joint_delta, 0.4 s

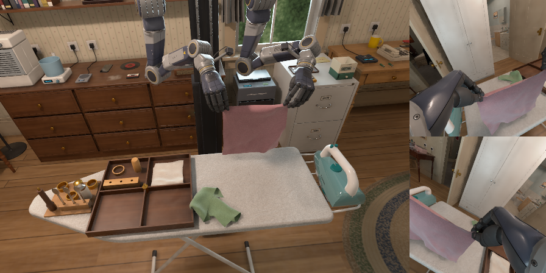R joints -13 -5 -36 122 -28 -71 45, 365 34 1152, 20 25 -95, 97 7 23, 0, tips 16 42 124, 23 50 126, 4 46 125, -13 47 121, -28 49 109. L joints 8 -8 40 118 59 -90 -32, 365 268 1150, 19 -46 -87, -97 6 -24, 0, tips 14 -44 125, 23 -50 126, 4 -52 126, -13 -47 121, -27 -49 110. Torso joints 841. Base. Camera 1123 -77 1649, -77 3 -64, 8 100 -5

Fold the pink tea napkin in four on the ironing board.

R481517475476477485537500t501518492i497488494m501495498r500500500l500501500 L518524531482499457455500t503478492i498511496m501506497r500500500l500500500
